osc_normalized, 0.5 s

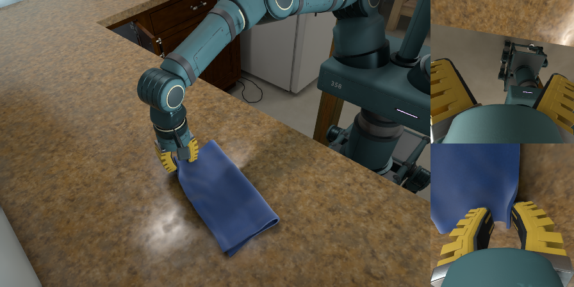R 744 -198 30, 0 0 -100, 98 -22 0, 26. L 475 278 228, 0 0 -100, 0 -100 0, 87. Camera 974 227 550, -44 -55 -71, -72 69 -9

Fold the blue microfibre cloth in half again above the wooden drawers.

[0.009, 0.061, 0.093, 0.032, -0.053, -0.208, 0.45, 0.000, 0.000, 0.000, 0.000, 0.000, 0.000, -1.00]
